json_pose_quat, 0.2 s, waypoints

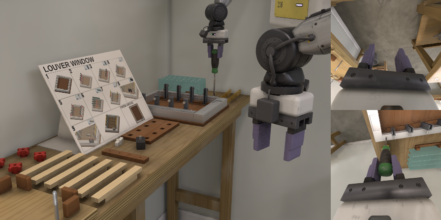R 155 -557 229, -1 1 -100, 85 -52 -2, 29. L 266 400 200, 0 1 -100, -58 82 0, 52. Base. Camera 527 1003 453, -10 -95 -28, -99 10 0
{"right": {"position": [0.155, -0.557, 0.229], "rotation": [0.008, -0.873, -0.488, 0.002], "gripper": 0.029}, "left": {"position": [0.266, 0.400, 0.200], "rotation": [0.002, -0.302, 0.953, 0.003], "gripper": 0.052}, "base": [0.000, 0.000, 0.000]}

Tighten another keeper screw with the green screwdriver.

{"right": {"position": [0.154, -0.557, 0.230], "rotation": [0.008, -0.873, -0.488, 0.004], "gripper": 0.000}, "left": {"position": [0.266, 0.401, 0.200]}}
